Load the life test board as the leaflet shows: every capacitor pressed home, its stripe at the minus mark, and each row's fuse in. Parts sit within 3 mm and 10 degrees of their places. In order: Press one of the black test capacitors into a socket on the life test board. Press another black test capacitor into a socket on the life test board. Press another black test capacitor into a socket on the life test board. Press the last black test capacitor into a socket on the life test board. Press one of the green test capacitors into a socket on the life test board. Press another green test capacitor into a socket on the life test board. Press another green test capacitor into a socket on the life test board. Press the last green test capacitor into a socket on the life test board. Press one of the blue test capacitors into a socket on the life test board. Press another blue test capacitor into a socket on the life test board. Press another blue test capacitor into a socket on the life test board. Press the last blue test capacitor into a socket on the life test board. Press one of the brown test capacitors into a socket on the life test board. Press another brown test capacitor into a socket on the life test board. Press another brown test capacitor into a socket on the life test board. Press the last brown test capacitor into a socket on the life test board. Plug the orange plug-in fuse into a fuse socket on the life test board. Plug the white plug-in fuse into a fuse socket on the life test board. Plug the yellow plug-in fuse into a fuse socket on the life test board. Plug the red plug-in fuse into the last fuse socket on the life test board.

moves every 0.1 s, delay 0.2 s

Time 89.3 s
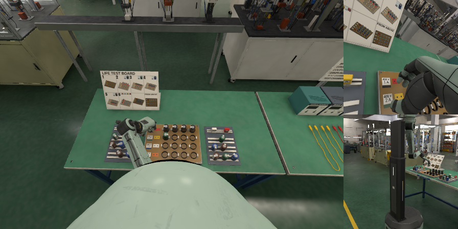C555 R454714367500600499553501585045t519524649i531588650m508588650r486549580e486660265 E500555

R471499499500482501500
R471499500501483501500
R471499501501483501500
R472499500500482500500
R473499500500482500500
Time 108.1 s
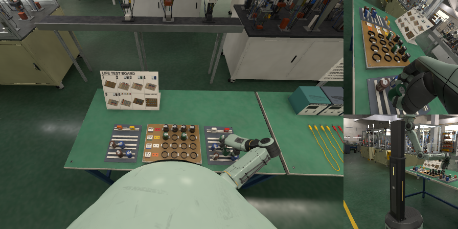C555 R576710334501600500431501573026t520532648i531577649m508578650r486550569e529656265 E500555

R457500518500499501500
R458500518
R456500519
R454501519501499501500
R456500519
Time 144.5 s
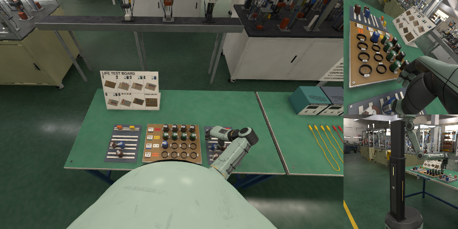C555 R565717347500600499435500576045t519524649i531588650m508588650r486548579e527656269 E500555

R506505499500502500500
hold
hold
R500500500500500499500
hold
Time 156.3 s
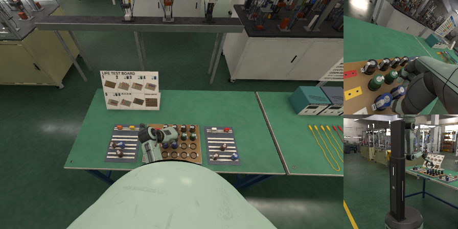C555 R488714351500600500582500557046t519524649i531588650m508588650r486549580e496664249 E500555

R452501500500494501500
R452500501499493501500
R451500501499493501500
R451500501499494501500
R452499501500494501500
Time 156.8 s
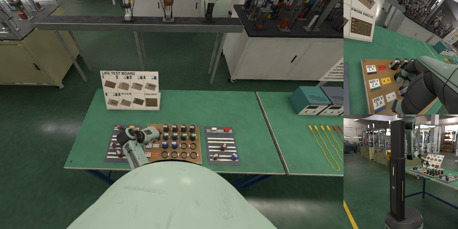C555 R461714351500600500575500566046t519524649i531588650m508588650r486549580e489662256 E500555

R453500501500494501500
R454501499500493501500
R454501499500494501500
R458500500499495501500
R463500500499495501500
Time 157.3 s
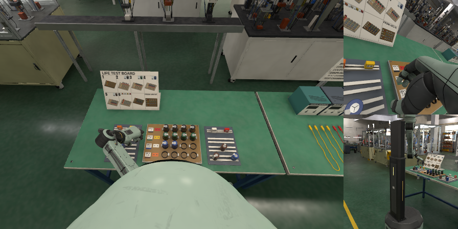C555 R435714351500600500567500575046t519524649i531588650m508588650r486549580e478659263 E500555

R469503500500495501500
R475506500500496500500
R482509500500498500500
R487511500500498501500
R491508500
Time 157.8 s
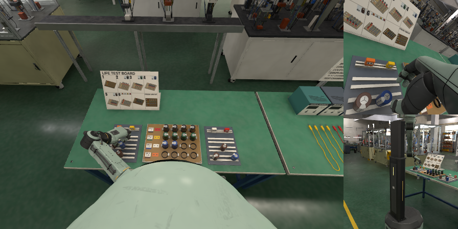C555 R419717351500600499561500579046t519524649i531588650m508588650r486549580e469656268 E500555

R495505500
R498502500
hold
R500500499
hold
hold
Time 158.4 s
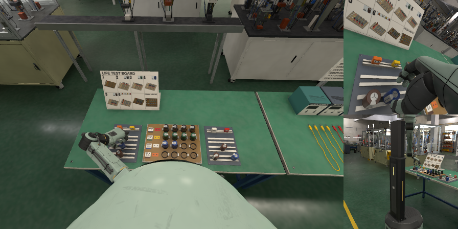C555 R416720351499600499560501580046t519524649i531588650m508588650r486549580e467655269 E500555

R501503499
R502506499
R502510499
R501512499
R500512500
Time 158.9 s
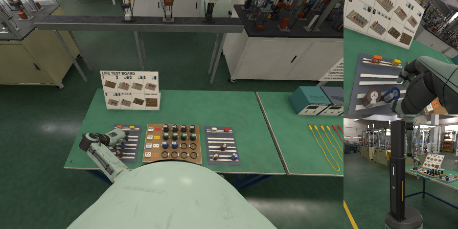C555 R416722350500600499560501580046t519524649i531588650m508588650r486549580e468655268 E500555

R500511500
R500509500
R500506500
R500504501
R500503501
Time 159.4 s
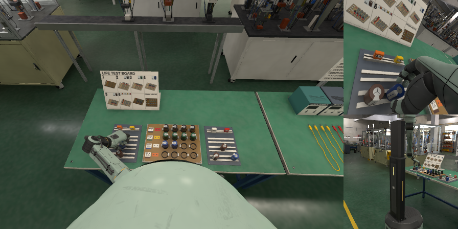C555 R416728350500600499560501580046t519524649i531588650m508588650r486549580e467655269 E500555

hold
R500500500
Rt500502500i500498500m500499500
Rt500505500i500494500m500495500
hold
Rt500504500i500494500m500495500
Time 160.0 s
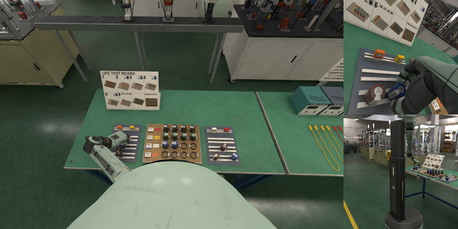C555 R416729350499600499560501580042t519526649i531586650m508587650r486549580e467655269 E500555

Rt500504500i500494500m500495500
Ri500494500m500495500
Rt500504500i500494500m500495500
Rt500499500i500500499m500495500
Rm500495500
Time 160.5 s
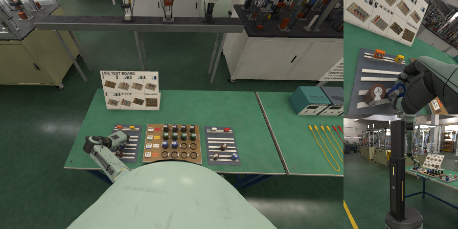C555 R416729350499600499560501580030t519530649i531578651m508578650r486549580e467655269 E500555

Rm500498500
Rt501514497i499492499m500497498r500500499
Rt502523495i498488498m500493497r500500496
Rt502521495
R500499500t502522494i498488496m500491496r500500496
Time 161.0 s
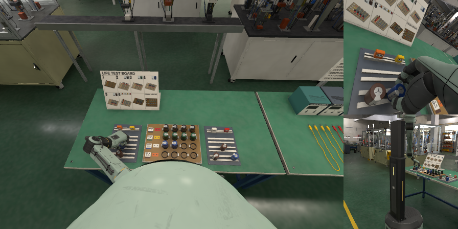C555 R416729350499600499560501580027t519531648i531577650m508576649r486549578e467655269 E500555

R500496500i498487496r500500497
R500492500t503522494r500500497
R500484500t503523493i498487496m499491496r500501497
R500477500t503524493r500501497
R503470500i498486496m499490496r500501497
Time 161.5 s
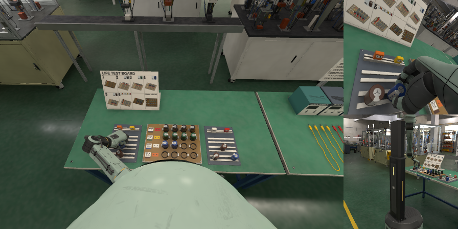C555 R416725350499600499560501580026t519532648i531577650m508575649r486549573e467655268 E500555

R508467499t504527491i498484495m500489495r500501497
R520472499500502500500t504530491i498483495m500488495r500501497
R533480499500504500500r500501498
R542490500500504499500r500501499
R545497501500504499500t504529490i497483494
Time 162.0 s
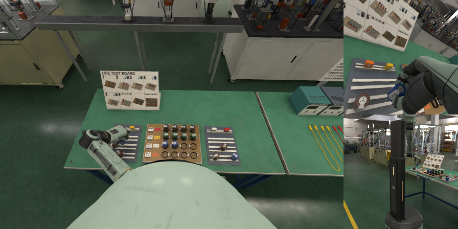C555 R425710350499600499562501578025t519532648i531577650m508575649r486551568e474658265 E500555

R546500500500505500500
R546500500500505500500
R546499500500505499500
R545499500500505499500
R545500499500505499500
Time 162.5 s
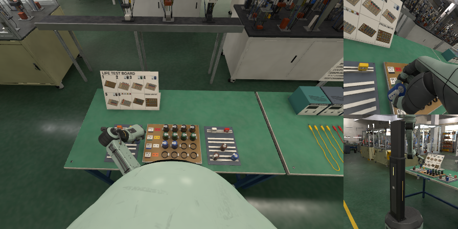C555 R450708350499600499569501573025t519533648i531577650m508575649r486552568e486662258 E500555

R546500499500505499500
R546500499500505499500
R545501499500505499500
R544501500500504499500
R545500501501504499500
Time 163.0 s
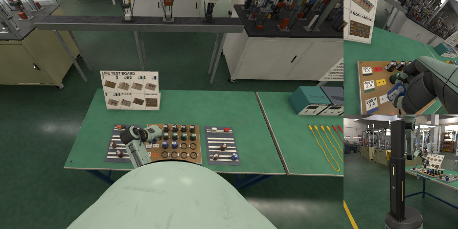C555 R476709350499600499575502566025t519533648i531577650m508575649r486552568e495663251 E500555

R545499500501505499500
R545498499500505499500
R545499499500505499500
R544501500501505499500
R541505500500504499500
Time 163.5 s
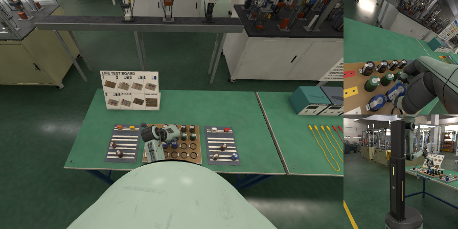C555 R501708350499600499581502559025t519533648i531577650m508575649r486552568e498664245 E500555

R536509500500504499500t505528491i497482494
R526516500
R515522500501502499500
R507522499
R502518499
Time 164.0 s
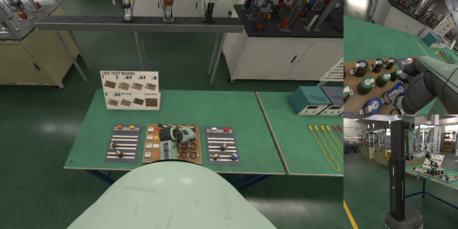C555 R518715350499600499584502554025t519533648i531577650m508575649r486552568e499664244 E500555

R500513500
R499508501
R499504501
hold
hold
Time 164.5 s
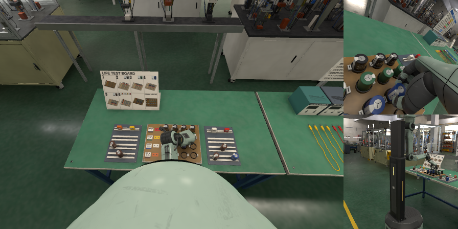C555 R518722350499600500584501554025t519533648i531577650m508575649r486552568e499664243 E500555

hold
R502501499500502500500
R504502499500505500500
R504503500500505500500
R502504500
R501505500
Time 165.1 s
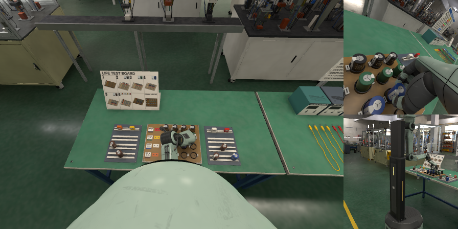C555 R519722350499600500587501550025t519533648i531577650m508575649r486552568e499664244 E500555

R500505500i497481493m500489496
R500506499
R501507499
R501507500
R501508499
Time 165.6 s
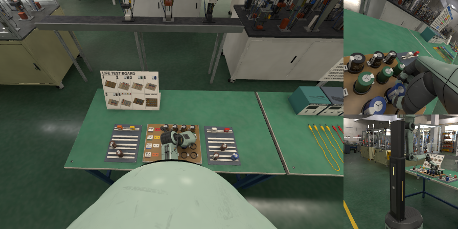C555 R520725350499600500587501549025t520532648i531577650m508575649r486552568e499664244 E500555

R501509499
R501510500
R501511500
R501500500t503531490i497485495m499489495
hold
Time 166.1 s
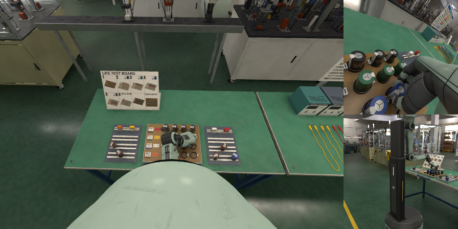C555 R520727350499600500587501549025t519531648i531576649m508574649r486552568e499664245 E500555

hold
hold
hold
hold
R500500500
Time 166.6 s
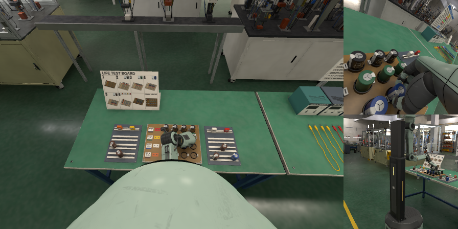C555 R520726350499600500587501549025t519531648i531576650m507574649r486552568e499664245 E500555

hold
R501500500
hold
R501500500500500500500t503525493i498487496m500491496
Rt501509498i499495499m500497499
Rt500499500i500501500m500501500
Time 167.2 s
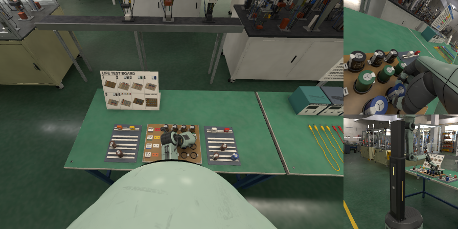C555 R520726350499600500587501549025t519531648i531577650m507574649r486552568e499664245 E500555

hold
Ri500501500m500501500
Rt500500499i500501500m500501500
Rt500498500i500503500m500503500
Rt500495500i500507500m500509500r500499503
Rt500494500i500508500m501510500r500499506
Rt500497500m501508501r500499506
Rt501500500r500499507
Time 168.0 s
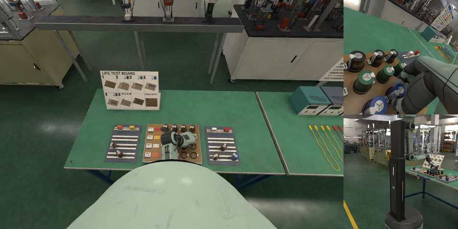C555 R520726350499600500587501549040t519524648i531585650m507583649r486551571e499664245 E500555

Rt501502500r500499506
Rm500501500r500498505
hold
hold
R500496500t500499500i500501500m500501500
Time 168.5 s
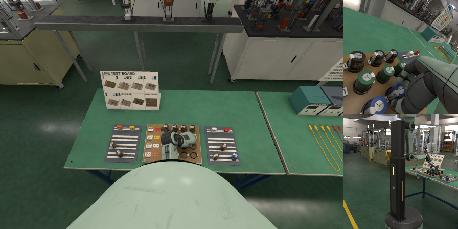C555 R520726350499600500587501549043t520525648i531587650m508587650r486548579e499664245 E500555

R500491499
R500483499
R503478499
R515477497500495500500
R528481493499489500500
